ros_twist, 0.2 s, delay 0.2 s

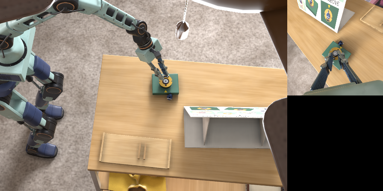R 683 10 917, 44 -28 -85, -53 -85 0, 20. Camera 655 -930 2807, -2 40 -92, 100 9 1

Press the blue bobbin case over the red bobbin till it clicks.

twist: {linear: {x: 0.000, y: 0.000, z: 0.000}, angular: {x: 0.00, y: 0.00, z: 0.00}}
gripper: {position: 0.017}
